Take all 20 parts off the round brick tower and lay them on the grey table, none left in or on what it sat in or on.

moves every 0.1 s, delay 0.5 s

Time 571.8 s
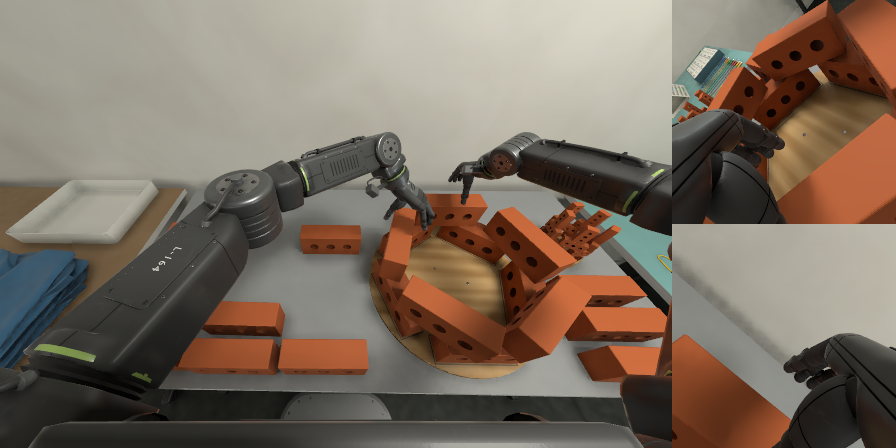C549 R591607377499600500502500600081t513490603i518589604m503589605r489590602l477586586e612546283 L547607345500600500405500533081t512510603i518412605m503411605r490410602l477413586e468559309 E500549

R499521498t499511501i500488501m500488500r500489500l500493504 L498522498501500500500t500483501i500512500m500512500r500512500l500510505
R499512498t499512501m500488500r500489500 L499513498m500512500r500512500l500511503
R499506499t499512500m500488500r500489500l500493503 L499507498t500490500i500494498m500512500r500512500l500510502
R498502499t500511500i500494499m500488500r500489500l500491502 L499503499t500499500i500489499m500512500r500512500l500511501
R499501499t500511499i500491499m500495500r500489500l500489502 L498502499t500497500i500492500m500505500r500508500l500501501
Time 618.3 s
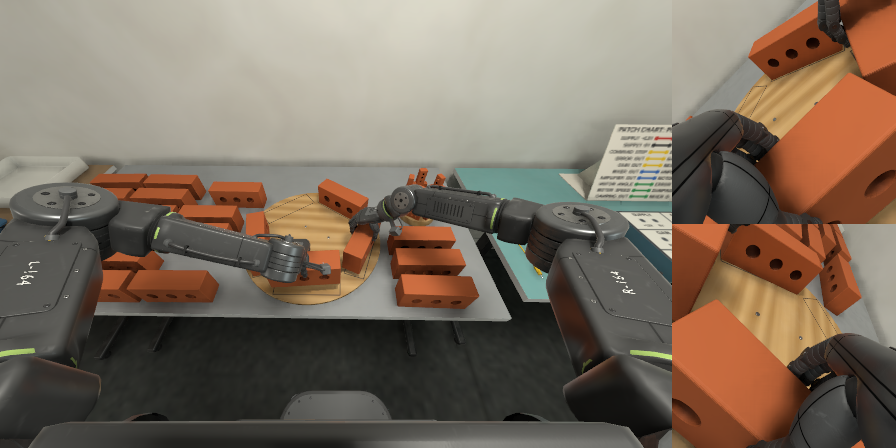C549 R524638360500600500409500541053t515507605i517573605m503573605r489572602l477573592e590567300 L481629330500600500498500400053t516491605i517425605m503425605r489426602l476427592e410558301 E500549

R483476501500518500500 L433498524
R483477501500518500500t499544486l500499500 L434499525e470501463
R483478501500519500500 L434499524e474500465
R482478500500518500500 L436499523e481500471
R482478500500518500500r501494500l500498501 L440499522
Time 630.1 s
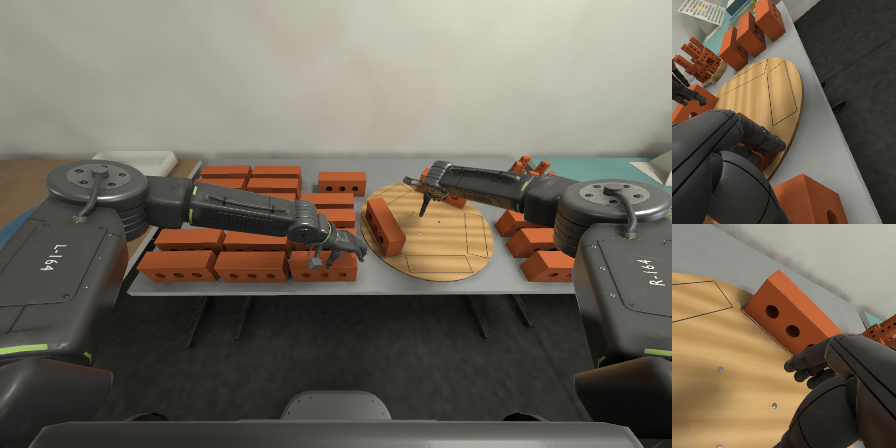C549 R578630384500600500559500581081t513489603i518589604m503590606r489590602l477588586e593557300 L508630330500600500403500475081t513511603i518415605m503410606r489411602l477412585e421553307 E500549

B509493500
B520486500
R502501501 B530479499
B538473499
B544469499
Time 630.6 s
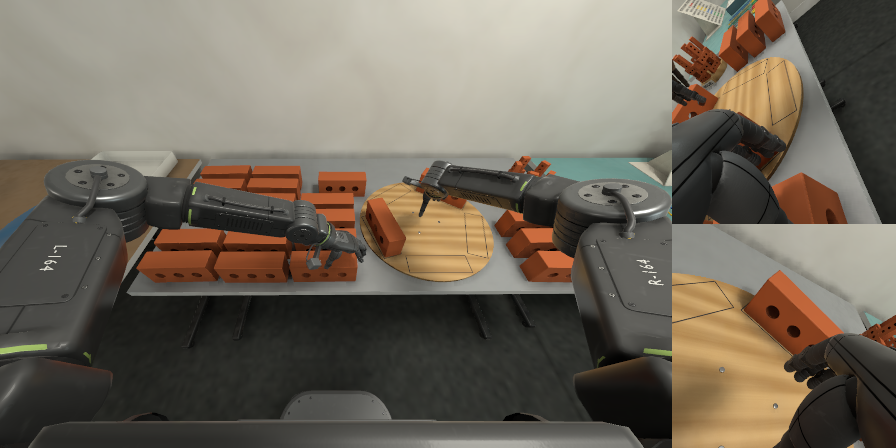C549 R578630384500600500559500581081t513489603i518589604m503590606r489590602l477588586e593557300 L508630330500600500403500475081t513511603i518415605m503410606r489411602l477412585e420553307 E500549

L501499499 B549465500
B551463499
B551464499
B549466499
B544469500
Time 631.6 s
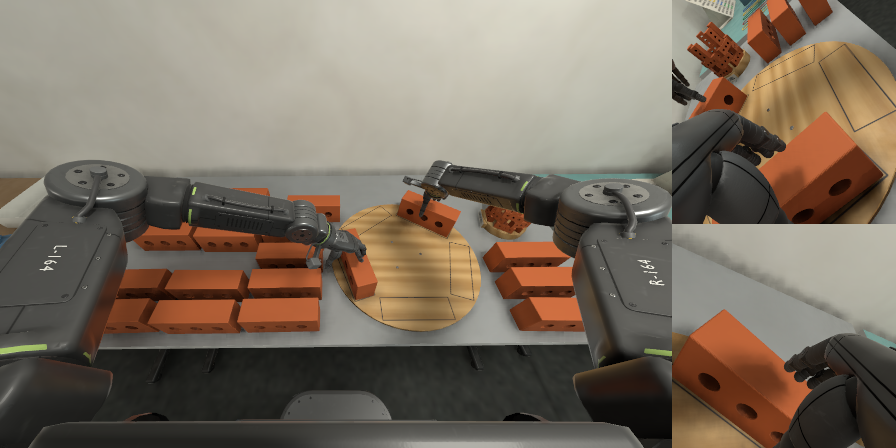C549 R578630384500600500559500581081t513489603i518589604m503590606r489590602l477588586e591556297 L507630330499600500403499475081t513511603i518415605m503410606r489411602l477412585e418553304 E500549

hold
hold
hold
hold
hold
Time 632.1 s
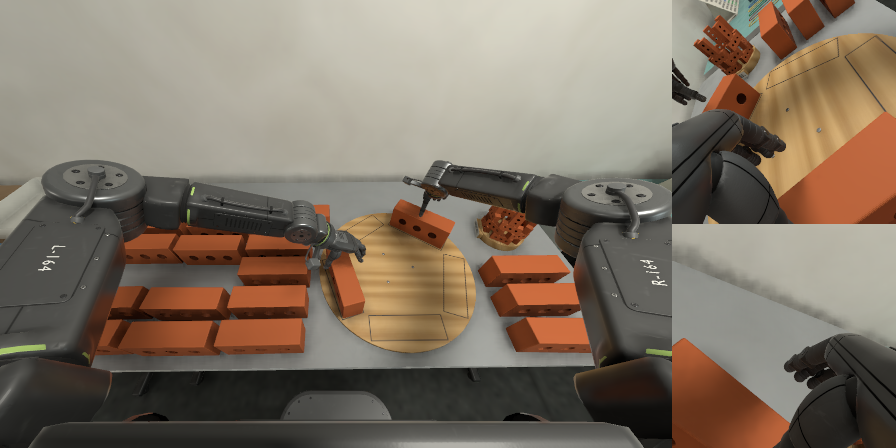C549 R577630383500600500559500581081t513489603i518589604m503590606r489590602l477588586e593556298 L507630329499600500403499475081t513511603i518415605m503410606r489411602l477412585e419553305 E500549

hold
hold
hold
hold
R499509500 L499510497
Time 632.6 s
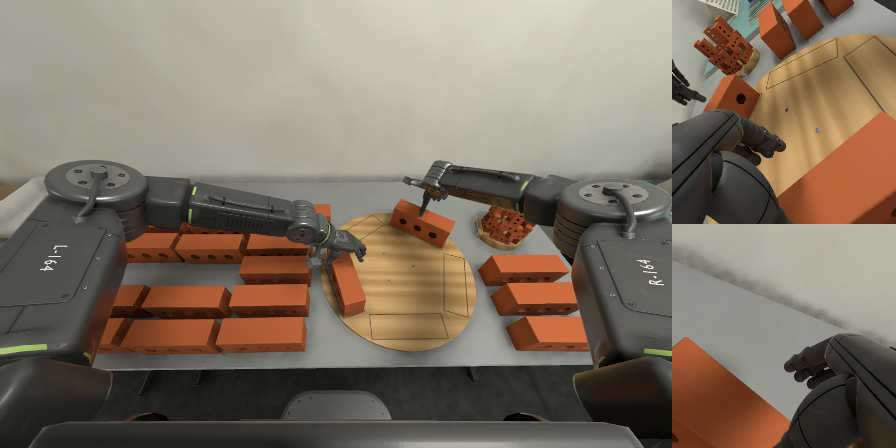C549 R578630384500600500559500581081t513489603i518589604m503590606r489590602l477588586e593557299 L508630330500600500403499475081t513511603i518415605m503410606r489411602l477412585e420553306 E500549

R499519500 L499520496
R499529500 L499529496
R500532500t500503501i500494501m500497500r500496500l500498501 L499532497t500497501i500501500m500503500r500504500l500502501
R499528499t500508501i500489501m500491499r500491500l500494503 L499528498t500492502i500506500m500509500r500509500l500506504
R500521498t500511501i500485501m500488500r500487500l500492504 L499522498t500488502i500509500m500512500r500513500l500508505
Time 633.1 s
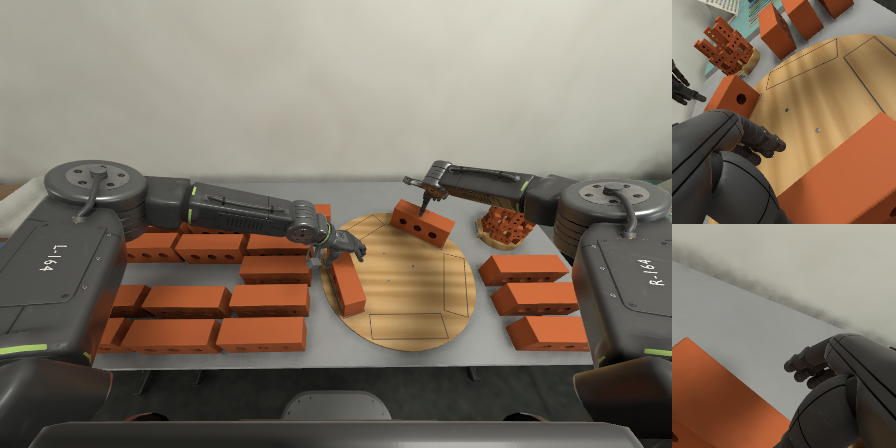C549 R578630384500600500559500581081t513489603i518589604m503590606r489590602l477588586e593556300 L508630330500600500403500475081t513511603i518415605m503410606r489411602l477412585e420553307 E500549

R499512498t500512501i500488500m500489500r500487500 L500513499t500489501m500511500r500513500
R500506499t500512500i500488500m500488500r500487500l500494503 L500507498t500489500i500508499m500511500r500513500l500507503
R499503499t500512500i500497500m500488500r500487500l500492502 Lt500492499i500510499m500512499r500513500l500509502
Rt499500500i500502500m500488500r500488500l500490502 L499502499t500491500i500511500m500512500r500509500l500512501
Rt500507500i500496500m500499500r500499500l500492501 L499500499t499500500i501500500m500499500r501500500l500506500
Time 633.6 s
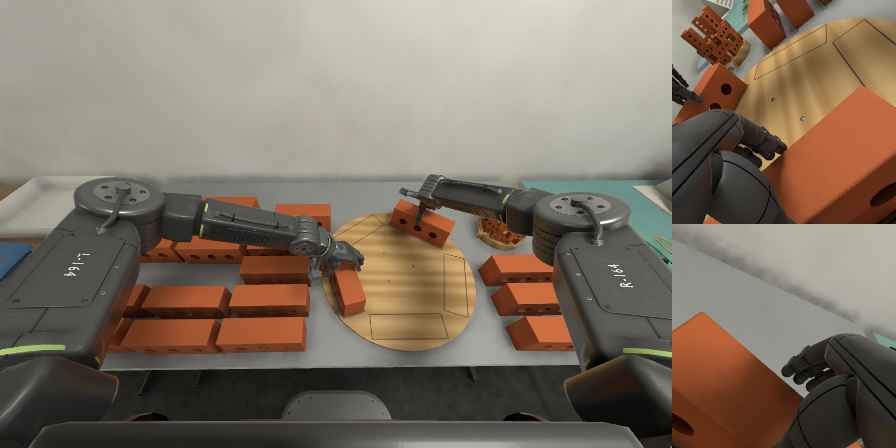C549 R578642384500600500559500581076t513494604i518581605m503584605r489584602l477584588e589563301 L507641329500600500403499475077t513507604i517419606m503415606r489417602l476415587e422561306 E500549

R500499498t501526498i500487499m501497499r501498500 L499498499t500480499i500504500m500500499r501501500
R500494498t502544491i499478497m501494498r501496500 L499493499t501463495i500513499m500504499r501503500l500498499
R499487499500499500500t503546488i499477496m501490498l500498500 L500485499t502453489i499521497m500512498l500502500e498488501
R497477499500497500500t502545487i499476495m500488497r500494499 L499473499501496500500t501457489i499523497m500513498r500506499l500504501
R493470497500495500500i500475495e507480500 L498463499501492500500t501457488i500525496m501515497
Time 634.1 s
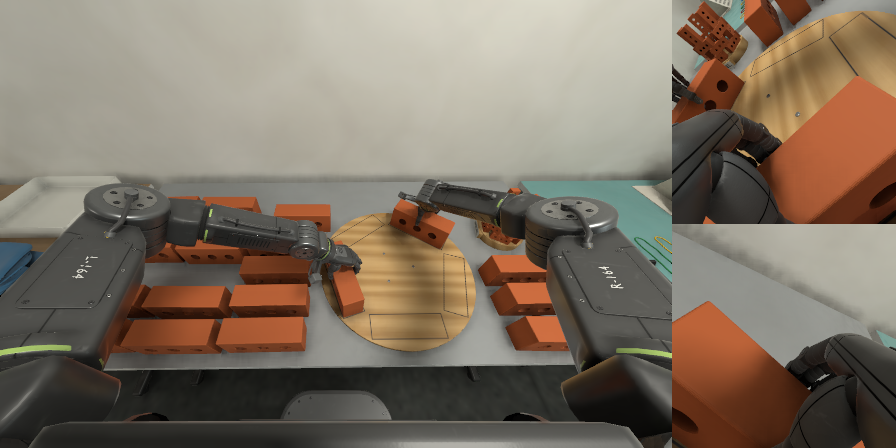C549 R578644384500600500559500581058t513501604i518573605m503570606r489569602l477571592e588566301 L507644329500600500403500475056t514499604i517430605m503430606r489431602l477431593e423563307 E500549

R483464494500493500500l501497500 L495451501500486500500
R471462492500492500500 L491443504500482499500t500457487l501503500
R459465490500490500500 L483440509500479499500l501502500
R451470489500489500500 L475442514500477500500e476470488
R447474488499489500500t500544487m501488498r501494500l500496501 L466448519500477500500e474472485
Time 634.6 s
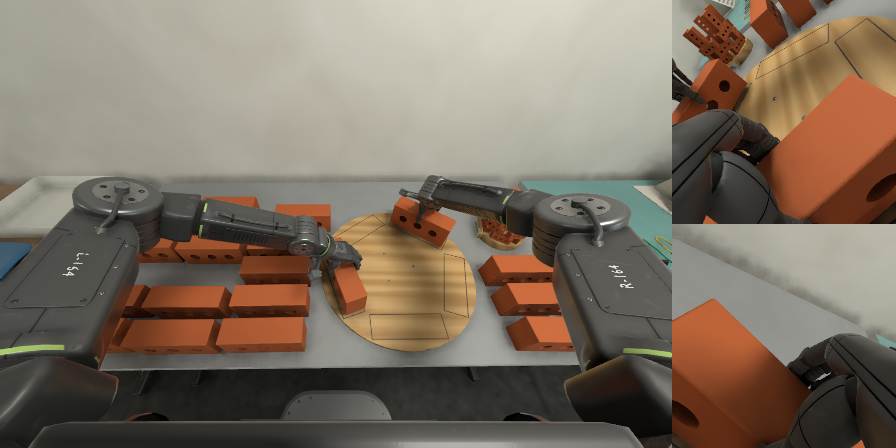C549 R577640384500600500557500582053t515505605i517571605m503571605r489571602l477570592e590564300 L507639329500600500404500472054t515494605i517428605m503428605r489429602l476430592e422560306 E500549

R445476488499489500500 L459454524500477500500e472474482
R444477488499489500500 L452464528500477500500e472480480
R445477487500489500500t499544487l501497500 L448473531500477500500
R448478488500489500500 L447482531500477500500t499457488l501504500
R454480489500490500500e482491508 L449489530500479501500
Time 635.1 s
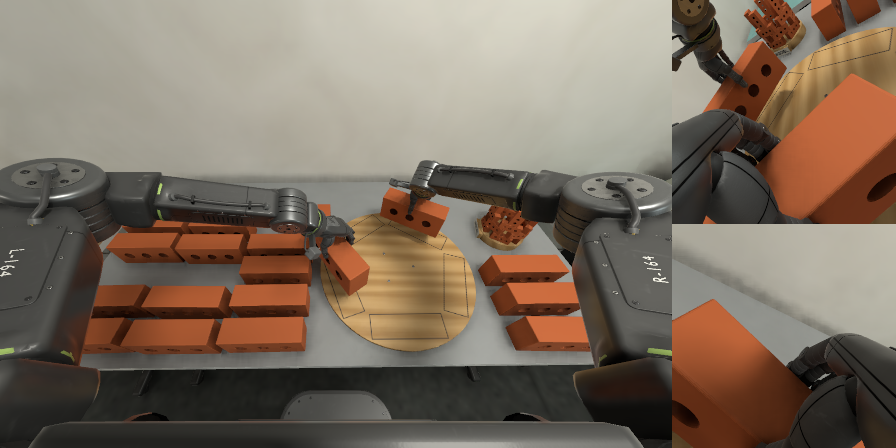C549 R563626381500600501546499589053t515505605i518571605m503571605r489571602l477570591e592554300 L501615333500600500415500447053t515494605i518428605m503428605r489429602l477430592e413550303 E500549

R463485491500492500500e483491507 L458494525500483501500
R473488493500494500500 L468497519500487501500
R484493495 L482498511
Lt498457487l501505501
L499499500500499500500
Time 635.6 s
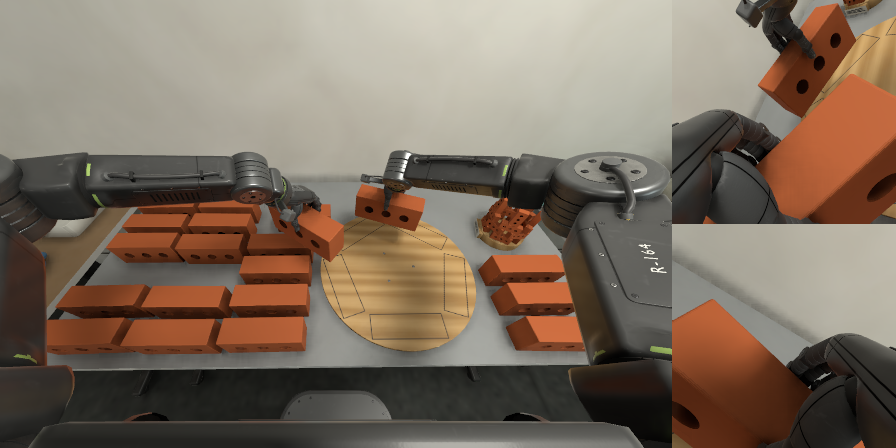C549 R540616377500600500531500595053t514505605i518571605m503571605r489571602l477570592e587549303 L481602346501600500438501422054t515494605i518428605m503428605r489429602l477430592e401542295 E500549

R501499499500500501500
Ll501503500
hold
hold
hold
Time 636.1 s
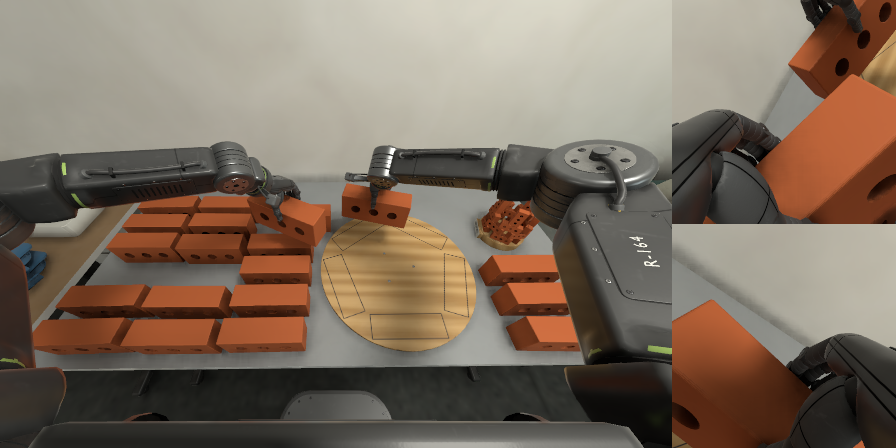C549 R531613375501600500525500597053t514505605i518571605m503571605r489571602l477570592e582546305 L471601352500600500450500414054t514494605i518428605m503428605r489429602l477430592e397542291 E500549

R501499499 L501499499r501507500l501505501
R502499499
hold
Rt498544487l500496501
Lr501506499l501504501
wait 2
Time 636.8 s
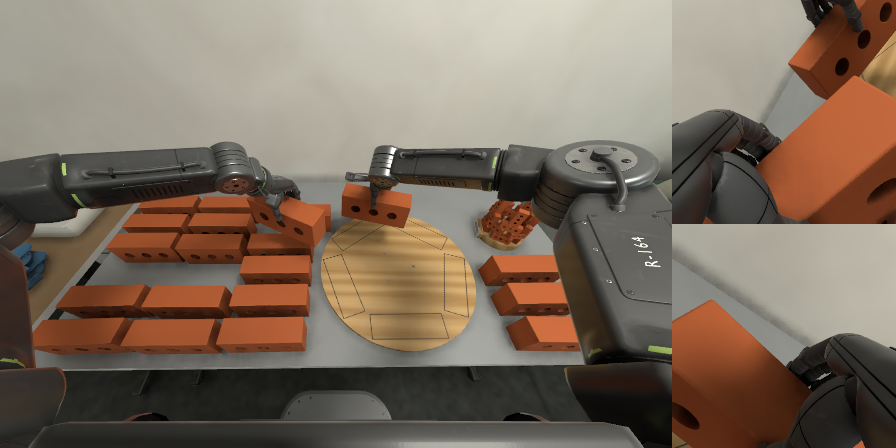C549 R531613375500600500525500597053t514505605i518571605m503571605r489571602l477570592e582546305 L471601352500600500450500413054t513495605i518428606m503428605r489429602l478430592e397542291 E500549

Ll500503500 B499502500
B497508500
L500499498 B494518500
B491528500
Ll501505501 B488536501
